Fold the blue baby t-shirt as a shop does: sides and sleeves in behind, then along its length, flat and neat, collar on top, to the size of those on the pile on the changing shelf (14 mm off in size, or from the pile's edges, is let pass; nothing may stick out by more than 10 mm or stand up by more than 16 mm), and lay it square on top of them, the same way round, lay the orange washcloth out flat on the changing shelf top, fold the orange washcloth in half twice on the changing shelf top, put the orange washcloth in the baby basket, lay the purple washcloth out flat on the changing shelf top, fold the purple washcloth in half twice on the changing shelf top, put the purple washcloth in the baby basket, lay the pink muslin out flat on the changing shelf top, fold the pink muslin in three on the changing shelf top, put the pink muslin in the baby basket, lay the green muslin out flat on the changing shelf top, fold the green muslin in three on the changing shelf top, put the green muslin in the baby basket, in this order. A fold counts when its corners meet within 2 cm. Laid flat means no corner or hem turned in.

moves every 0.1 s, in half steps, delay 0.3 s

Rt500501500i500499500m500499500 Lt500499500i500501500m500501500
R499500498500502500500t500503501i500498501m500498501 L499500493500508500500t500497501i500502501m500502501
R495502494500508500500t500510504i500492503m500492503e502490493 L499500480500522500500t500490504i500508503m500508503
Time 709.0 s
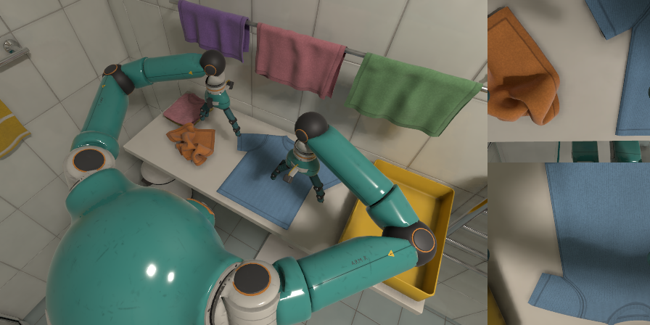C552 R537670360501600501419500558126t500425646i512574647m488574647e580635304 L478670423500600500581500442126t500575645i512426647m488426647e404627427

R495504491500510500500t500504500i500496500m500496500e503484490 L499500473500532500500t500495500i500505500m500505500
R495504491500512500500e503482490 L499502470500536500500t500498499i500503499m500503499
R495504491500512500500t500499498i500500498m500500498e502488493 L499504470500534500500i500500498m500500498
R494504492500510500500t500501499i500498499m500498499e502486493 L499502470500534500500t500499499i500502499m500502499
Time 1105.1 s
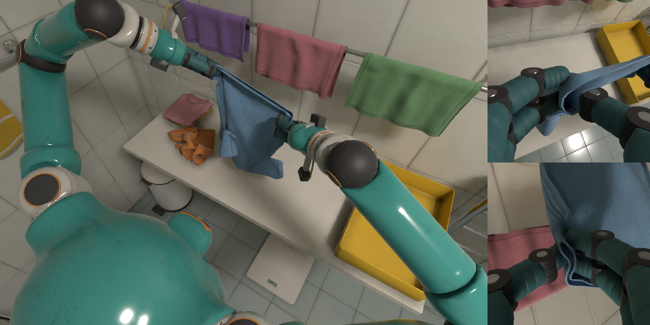C552 R526610360478549584403477488000t500495643i512506645m488506645e580612257 L483591381571565527552479417000t500504643i512493645m488493645e382589394

R506486475488514502500 L501526492514524504500
R504486476487514500500 L503526490515524506500e492508499
R505486478487514500500 L504526489515522506500
R505484478488514502500 L504528489514522504500
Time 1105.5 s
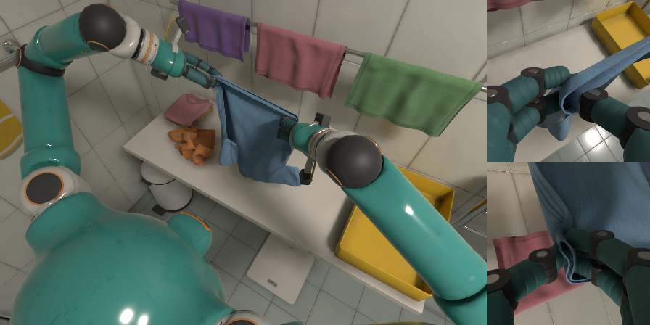C552 R528607355486556581403476500000t500495643i512506645m488506645e579606256 L484596380573565522537489408000t500504643i512493645m488493645e379592395

R504488479490512500500 L504526492512520503500
R501492489494506499500 L502514496
hold
hold
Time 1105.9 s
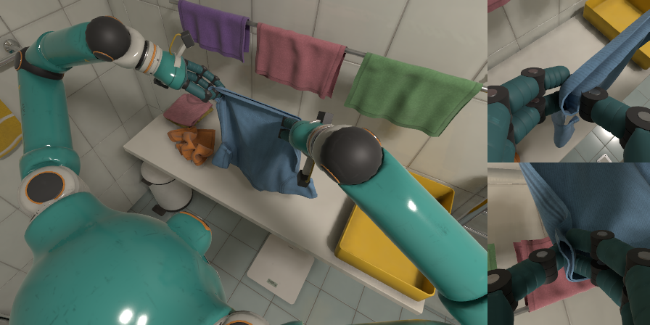C552 R529604350493563577404475512000t500495643i512506645m488506645e578601256 L485602377574565517521500402000t500504643i512493645m488493645e378595395

hold
hold
hold
hold
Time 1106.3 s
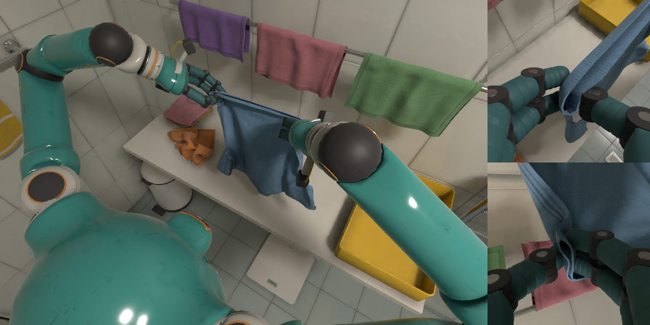C552 R529603349495564576404476514000t500495643i512506645m488506645e578600257 L485603377574565516519503402000t500504643i512493645m488493645e378595395

hold
hold
hold
hold
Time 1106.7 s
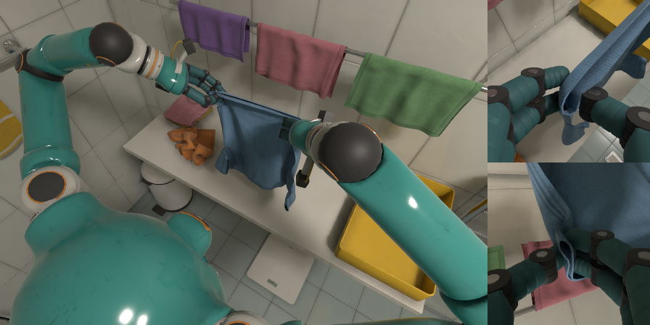C552 R529603349495564576404476514000t500495643i512506645m488506645e578600257 L485603377574565516519502402000t500504643i512493645m488493645e378595395

hold
hold
hold
hold
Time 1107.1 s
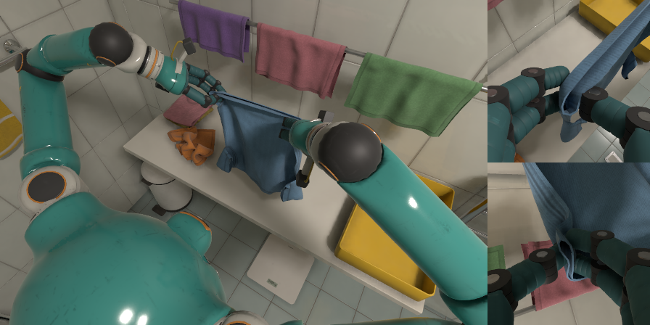C552 R529603349495564576404476514000t500495643i512506645m488506645e578600257 L485603377574565516519502402000t500504643i512493645m488493645e378595395

hold
hold
hold
hold
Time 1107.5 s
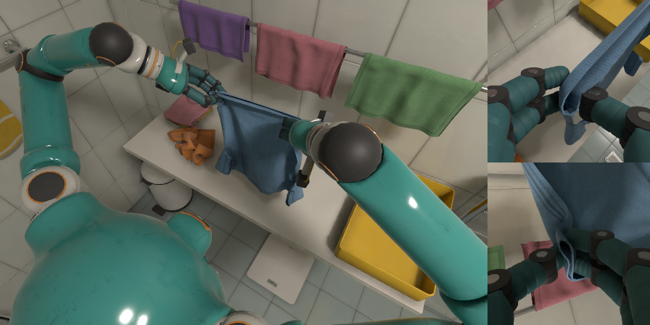C552 R529603349495564576404476514000t500495643i512506645m488506645e578600257 L485603377574565516519502402000t500504643i512493645m488493645e378595395

hold
hold
hold
hold
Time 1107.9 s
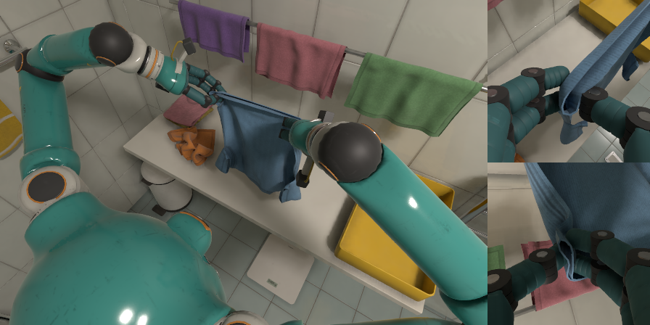C552 R529603349495564576404476514000t500495643i512506645m488506645e578600257 L485603377574565516519502402000t500504643i512493645m488493645e378595395

hold
hold
hold
hold
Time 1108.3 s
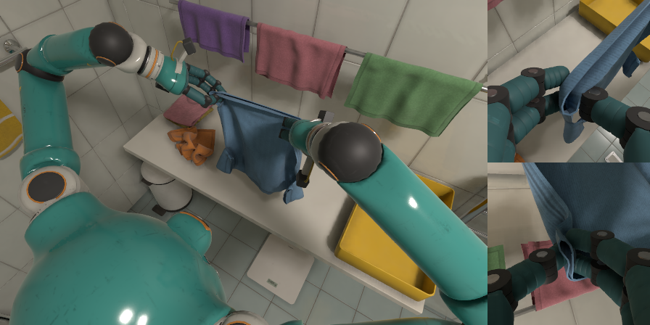C552 R529603349495564576404476514000t500495643i512506645m488506645e578600257 L485603377574565516519502402000t500504643i512493645m488493645e378595395

hold
hold
hold
hold
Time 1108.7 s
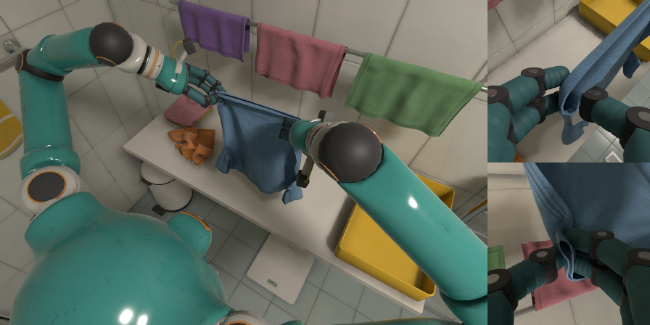C552 R529603349495564576404476514000t500495643i512506645m488506645e578600257 L485603377574565516519502402000t500504643i512493645m488493645e378595395

hold
hold
hold
hold
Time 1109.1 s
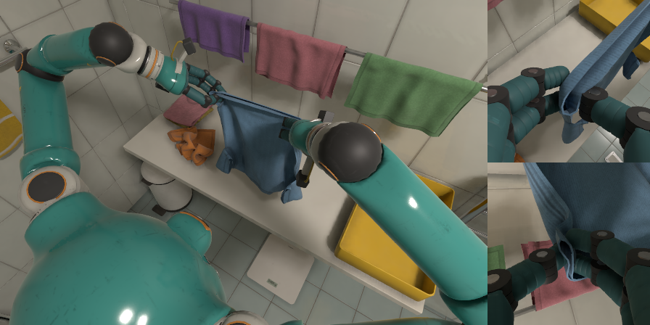C552 R529603349495564576404476514000t500495643i512506645m488506645e578600257 L485603377574565516519502402000t500504643i512493645m488493645e378595395

hold
hold
hold
hold
hold
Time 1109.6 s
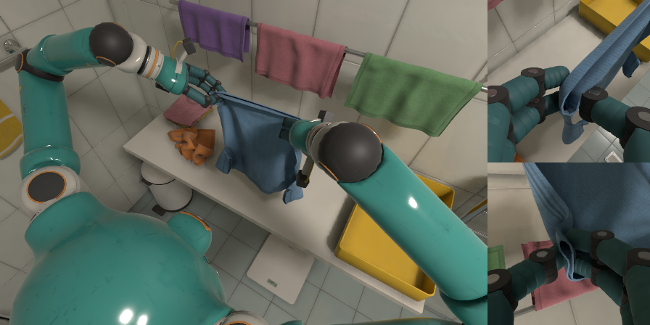C552 R529603349495564576404476514000t500495643i512506645m488506645e578600257 L485603377574565516519502402000t500504643i512493645m488493645e378595395

R493506485498498501500 L492506486
R486512473497496500500 L480512472498500501500
R482514468498494497500 L477514467496500501500
R483516470496494498500 L479516471494500502500
R486518476497494500500 L483520475494500502500
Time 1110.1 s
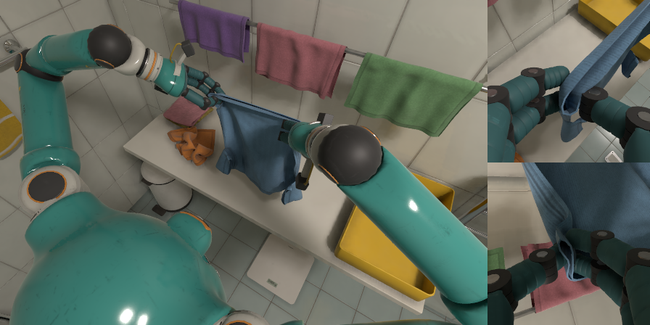C552 R528604347494565576404476513000t500495643i512506645m488506645e578601256 L483604375574565516519502402000t500504643i512493645m488493645e377595395

R487522477497494500500 L486522476496500501500
R487524477496494498500 L486524476496500501500
R488526479498494497500 L485526478496500501500
R489528483498492497500 L489528483495500504500
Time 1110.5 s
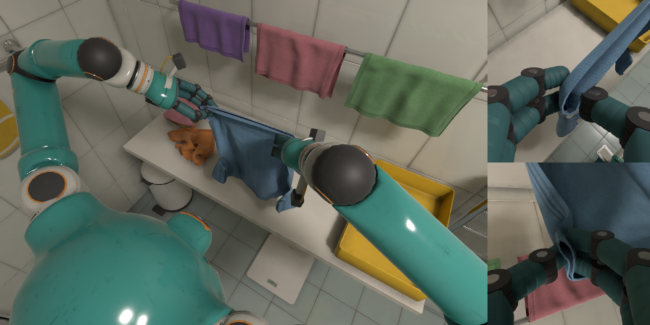C552 R525608341491566574403477509000t500495643i512506645m488506645e578601251 L479608369574566514519499402000t500504643i512493645m488493645e374595394

R493528488498492497500 L493528488
R500526497499494498500 L498528497497498502500
R505524506499494498500 L503526508
R508522514499494498500 L510522515498498501500
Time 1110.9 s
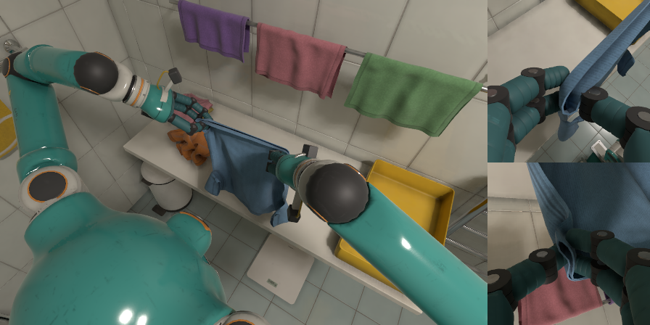C552 R522614337489568572402479504000t500495643i512506645m488506645e578602247 L476613364573568512519496402000t500504643i512493645m488493645e371596393

R512522521499496498500 L512522518498498501500e502504503
R514522524499496498500e503510510 L513522523498498501500
R514522524499496498500 L514520524498498501500
R516518523499496498500 L514518524500498500500
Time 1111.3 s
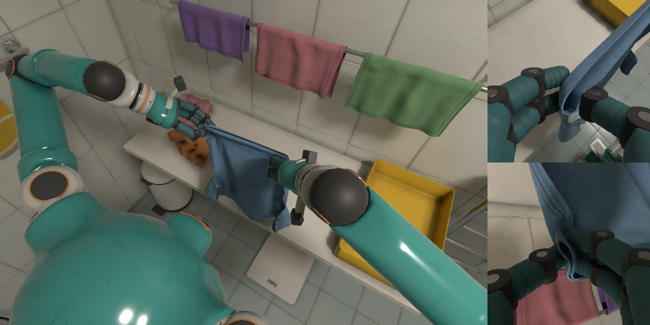C552 R524620339487569571402481500000t500495643i512506645m488506645e579606246 L478620367572569512521495402000t500504643i512493645m488493645e371598394

R516524523499496498500 L514524524498498501500
R517522525500498497500 L514524524
R516522526 L516524526499498498500
R517522528500498497500 L517522528499496498500
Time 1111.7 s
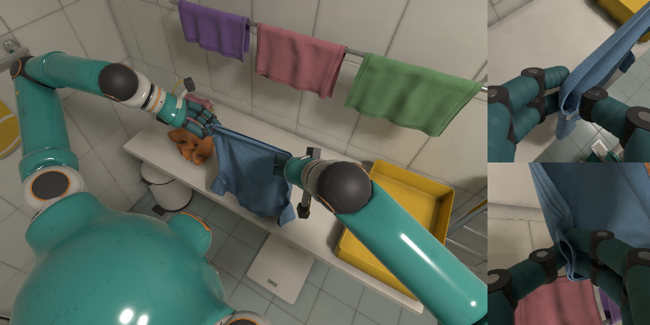C552 R526624344485570570402482497000t500495643i512506645m488506645e579607248 L481624371571569512522495403000t500504643i512493645m488493645e372599394

R518522529 L515522529
R518524529500498500500 L518522529498498501500
R518524529500498500500 L518524529498498501500
R517524528500498497500 L518524529
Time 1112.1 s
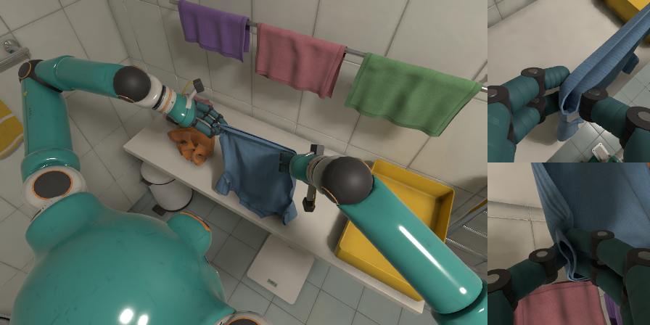C552 R530629350485571569401484496000t500495643i512506645m488506645e580612252 L485629378571569513524493403000t500504643i512493645m488493645e374604397

R517526528500498497500 L517526528500498500500
R517526528 L515526529498498501500
R520526528500498500500 L514526527498498501500
R517526528 L516528526
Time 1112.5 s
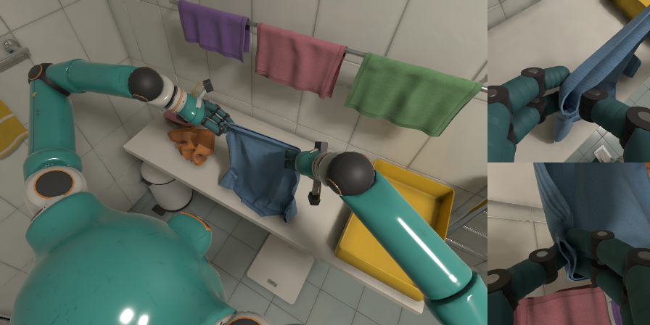C552 R534635356485571569401485494000t500495643i512506645m488506645e581616256 L489635384570570513525492404000t500504643i512493645m488493645e377607398

R516528526 L517528525497498500500
R516528526500498500500 L517528528
R517528528499498498500 L516528526
R518528526 L515530529
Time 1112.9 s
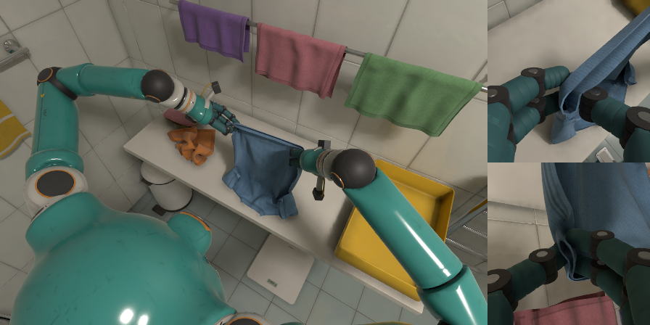C552 R538641362484571568401485493000t500495643i512506645m488506645e581621259 L492640390570571513526491404000t500504643i512493645m488493645e379611400

R517530528 L515530529498498501500
R516530526500498500500 L516530526
R517530528 L516530526
R518530526 L516530526
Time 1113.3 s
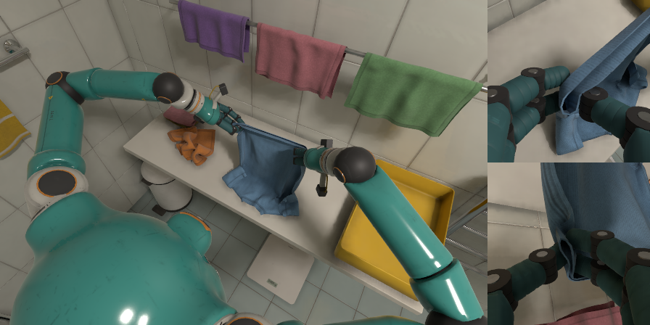C552 R542647368484572568401485492000t500495643i512506645m488506645e581625263 L496647396569571512527490404000t500504643i512493645m488493645e382615401

R516532526500498500500 L516532526498498501500
R516532526 L517532528
R514530524 L516530526e512510503
R511518514499500498500 L508518517
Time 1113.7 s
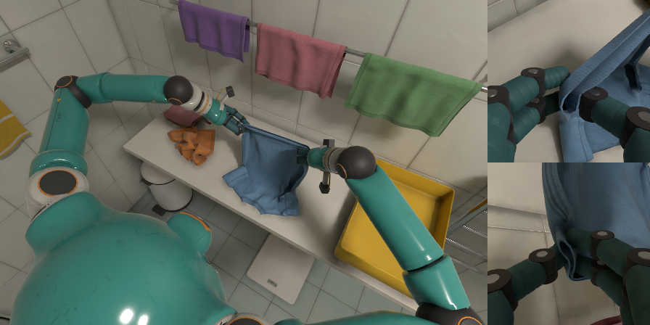C552 R545653374482572567402485490000t500495643i512506645m488506645e580629266 L499653401569571512528490405000t500504643i512493645m488493645e385620402

R504506505
hold
hold
L500502500
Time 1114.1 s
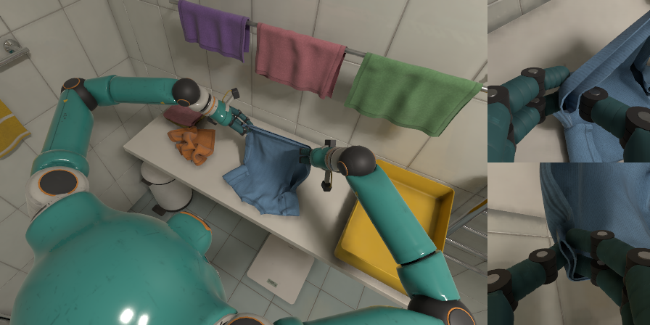C552 R547658377482572567402485489000t500495643i512506645m488506645e579631268 L502657405569572512528489405000t500504643i512493645m488493645e386621402

hold
L500500500
hold
hold
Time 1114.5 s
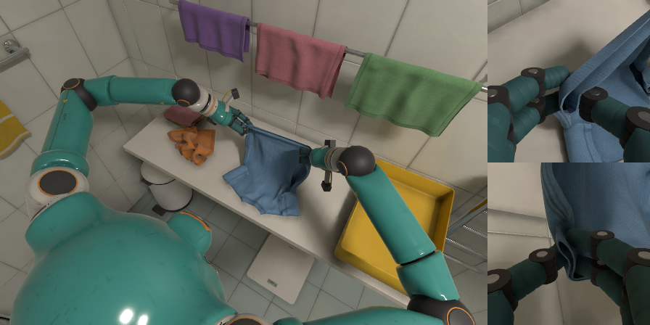C552 R547658377482572567402486490000t500495643i512506645m488506645e579631269 L502658405569572512528489405000t500504643i512493645m488493645e386621402

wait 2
R495486491 L494486489
R489472480500500503500 L489472480497502500500
R486466476498500504500 L485466478
R484470477 L485470478500504500500
R487468480497500502500 L485470478500504500500
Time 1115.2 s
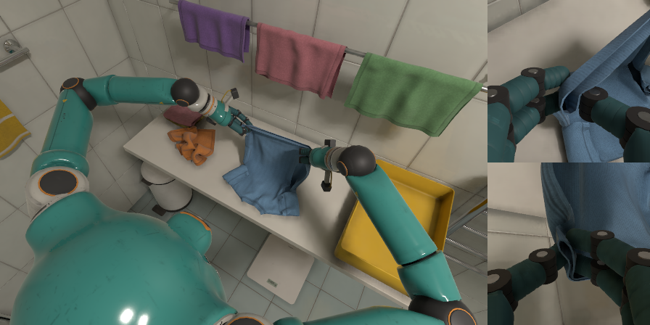C552 R546655375482572567402485490000t500495643i512506645m488506645e580630267 L501655403569571512528489405000t500504643i512493645m488493645e385620402

R487468477 L487468477498504501500
R487468477497498502500 L487468477498504501500
R487470477497498502500 L487468477
R485470478497500502500e501476489 L485470478498504501500
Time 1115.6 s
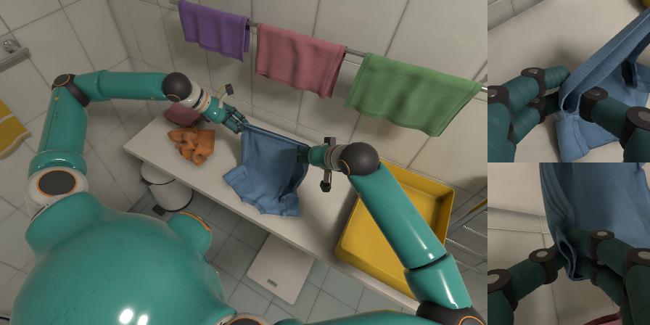C552 R544649371481573565402483490000t500495643i512506645m488506645e580627266 L498649399569572510526488404000t500504643i512493645m488493645e383617402

R485470478497500502500 L485470478
R487468477497500502500 L487468477500504500500
R487472477 L488472479498504501500
R487470477498500504500 L487470477
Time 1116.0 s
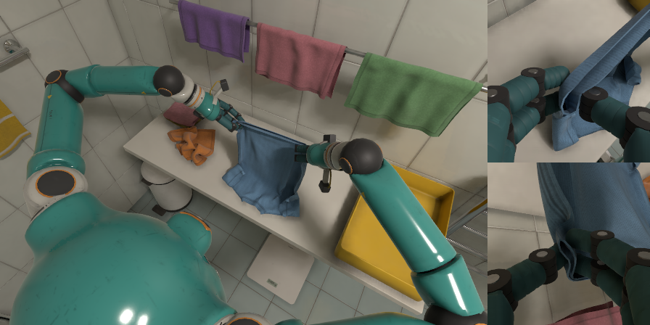C552 R540642366479574564402481490000t500495643i512506645m488506645e580623264 L495642394569572507523488403000t500504643i512493645m488493645e381613401

R487470477 L487470477498504501500
R487470477497498502500 L485470478
R485468478497498502500 L487468480498504501500
R488466479497498502500 L485466478498504501500
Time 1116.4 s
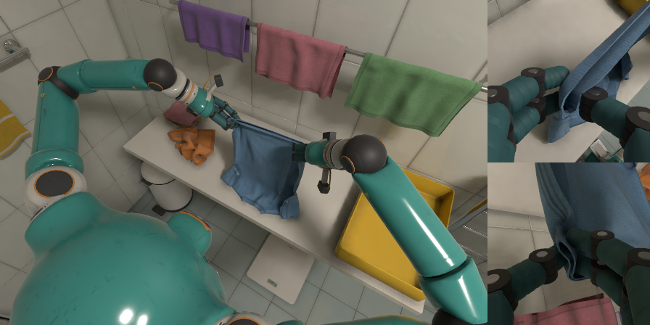C552 R537635361478574563403479491000t500495643i512506645m488506645e580618261 L491635388569573505521487403000t500504643i512493645m488493645e379609399

R488468479495498504500 L487468477497504502500
R487468477495498504500 L488466479497504502500
R485466478497498502500 L488468479496504501500
R487468480496498501500 L488468479497504500500
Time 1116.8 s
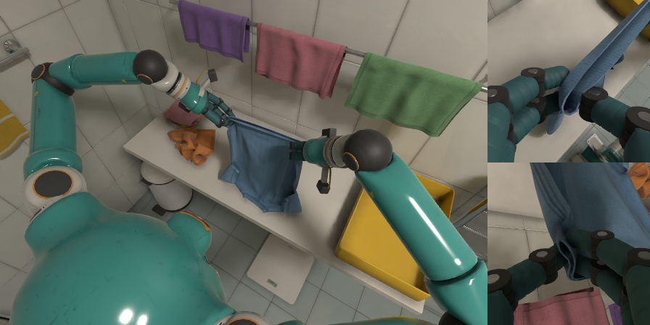C552 R535629356476575561403477490000t500495643i512506645m488506645e580615260 L489629384568573503518487403000t500504643i512493645m488493645e378606398

R487468477497498502500 L485468478498506501500
R487472477495498504500 L485470478
R487474477495498504500 L487474477498504501500
R486476476497496502500 L486478476497504502500
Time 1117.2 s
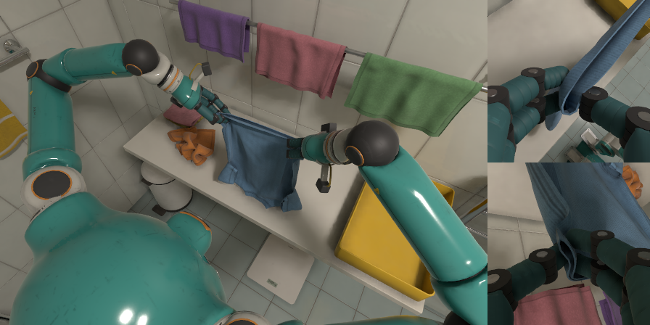C552 R531622352474577558404475490000t500495643i512506645m488506645e580611260 L486622379568574499515485402000t500504643i512493645m488493645e377603398

R484478474497496502500 L484480474497504502500
R483482472495498504500 L483480472496506501500e489488493
R482484471495498504500 L482482471496506501500e488486492
R481486469495498504500 L482486471498506501500
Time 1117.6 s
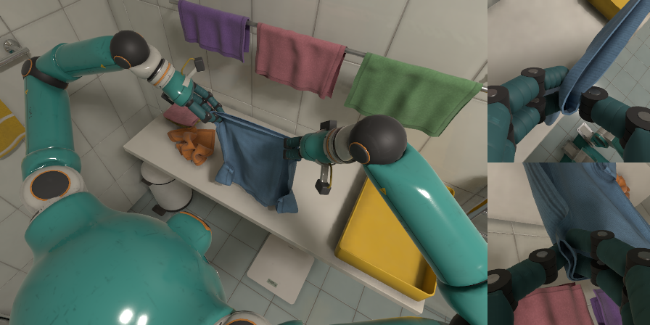C552 R528616346470578556405472488000t500495643i512506645m488506645e579607258 L482616373566575496512483402000t500504643i512493645m488493645e377600396

R481486469495498504500 L481486469498508501500
R482488471492498503500 L481490469496508501500
R483494472494498502500 L483494472496506501500
R484504474497498502500 L486504476498504501500
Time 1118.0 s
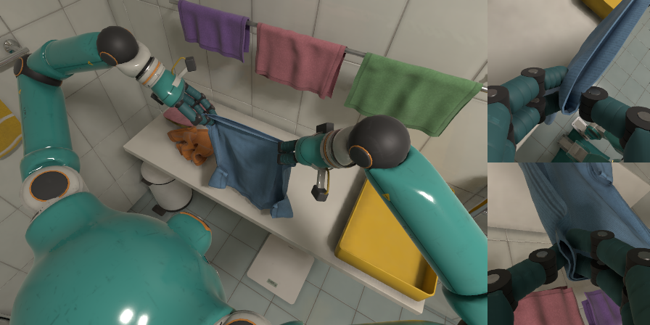C552 R524613339468579553406469488000t500495643i512506645m488506645e579605256 L478613367565575491508482402000t500504643i512493645m488493645e374598395

R486514476497498502500 L487512477498502501500
R489522480 L489522480498502501500
R493526488 L492528486498502501500
R498528497 L496530495498500501500
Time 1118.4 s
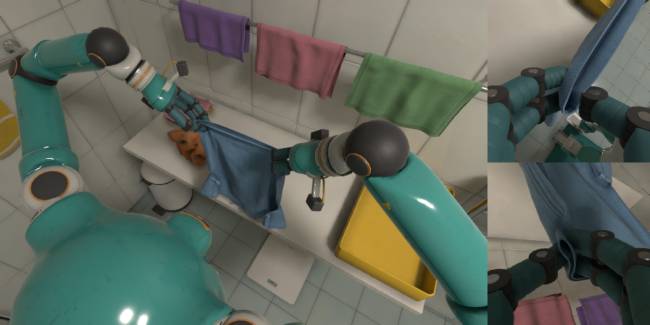C552 R521613334466580550406467488000t500495643i512506645m488506645e579604254 L475613362565575488505480402000t500504643i512493645m488493645e373598394

R504528505 L501528504500498500500
R507530509502500499500 L506528511500496500500
R508530514 L508530514
R510526515503500498500 L510528515502496499500
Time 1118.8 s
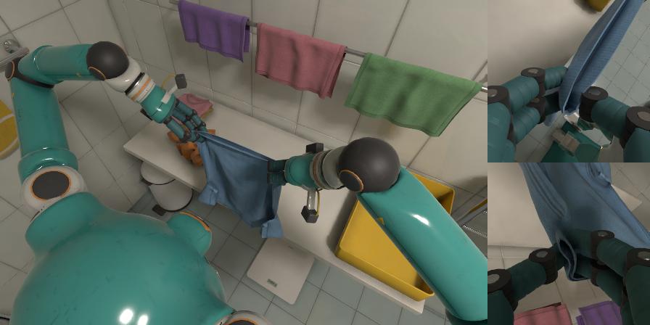C552 R519618332465580549406467488000t500495643i512506645m488506645e579606250 L474618360564576487505479402000t500504643i512493645m488493645e370599393

R509524518503500498500 L511524517
R512524521503502498500 L512522521503496500500
R516524523505502496500 L514524524503496500500
R518522526506502498500 L517522528503494498500
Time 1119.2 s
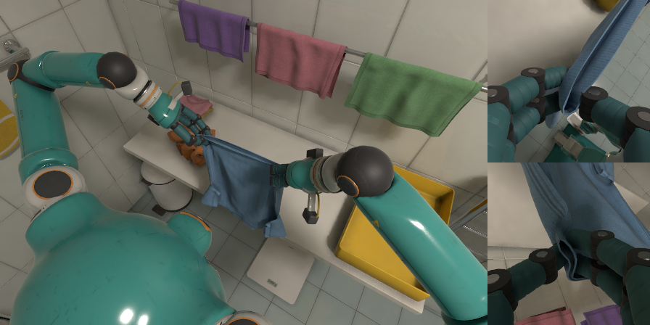C552 R521625336466579551406468487000t500495643i512506645m488506645e580609250 L476625363565575489507480402000t500504643i512493645m488493645e370602394

R517520528504502499500 L517520528503494498500e502506503
R517520530503502498500 L518520529e504506505
R519520531505504496500 L519520531503496498500
R519522531 L518524532
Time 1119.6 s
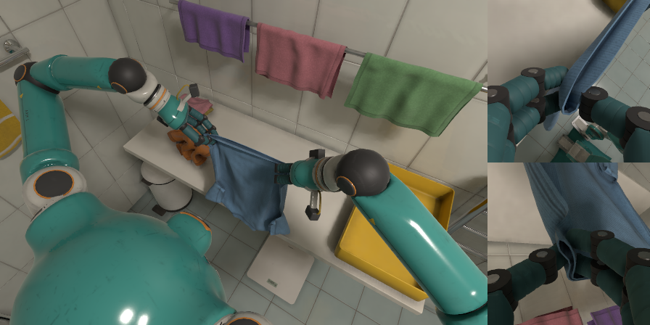C552 R525630340468578553405470487000t500495643i512506645m488506645e580612251 L479629368566575493510481402000t500504643i512493645m488493645e371604395

R519520531503502498500 L517520530503496500500
R518522529505502496500 L518520529503494500500
R517522528505502496500 L518522529503494498500
R517522528503502498500 L517524528503496498500
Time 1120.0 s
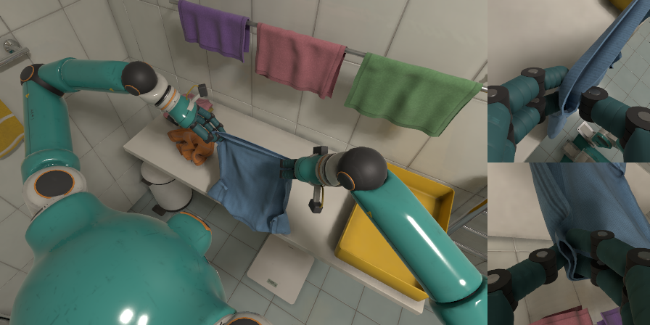C552 R529634348471578556405473488000t500495643i512506645m488506645e581616254 L483634376566575496513483402000t500504643i512493645m488493645e373606397

R517524528503502498500 L516524526
R517526528503502498500 L517524528502498499500
R517524528503502498500 L517524528502496499500
R516524526503502498500 L516524526503496498500
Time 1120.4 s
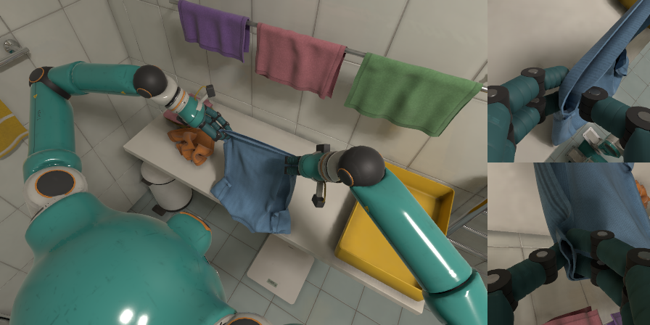C552 R532639353473577558404475489000t500495643i512506645m488506645e581618257 L487639381567574499516485402000t500504643i512493645m488493645e375609398

R518524526 L516524526503496498500
R518524526504502499500 L514526527502496499500
R517526528 L517526528502496499500
R516526526503502498500 L516526526
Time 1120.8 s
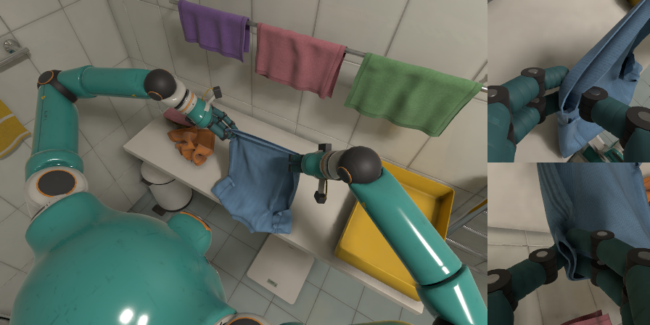C552 R537645360475576560403477489000t500495643i512506645m488506645e581623260 L491645387568573502518486403000t500504643i512493645m488493645e378613400

R516526526 L516528526502498499500
R516526526503502498500 L516526526502496499500
R517528528503502498500 L517526528502496499500
R517528528503502498500 L517526528503496500500
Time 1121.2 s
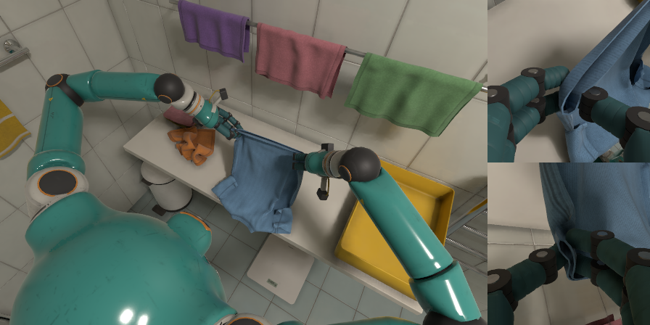C552 R540650365476575562403478490000t500495643i512506645m488506645e581625262 L494650393568573504520486403000t500504643i512493645m488493645e380616400

R517528528503502498500 L516528526504496499500e511510504
R516528526503502498500 L516528526
R516526523503502498500e497508510 L514526524502498499500
R510514515 L508516517
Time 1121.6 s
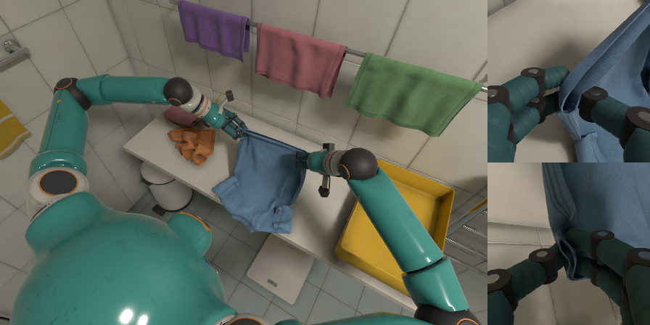C552 R544656372478574564403480490000t500495643i512506645m488506645e580630266 L498656399569572507523488403000t500504643i512493645m488493645e383620402

hold
R500500500 L500500500
hold
hold
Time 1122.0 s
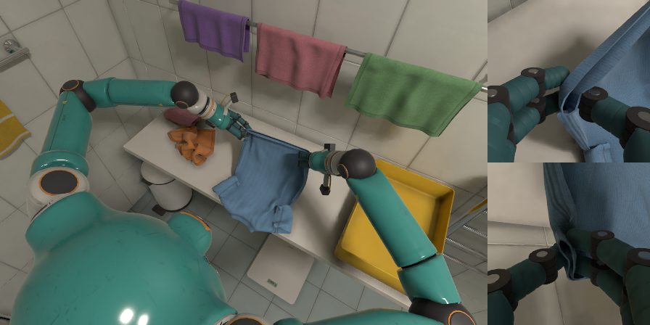C552 R546660375479574565402481491000t500495643i512506645m488506645e579631267 L500660403569572508523489403000t500504643i512493645m488493645e385622402

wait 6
R505508506 L503508508500498500500
R510516515 L510518515
R512522518 L512522518497498500500
R512522518 L511520520
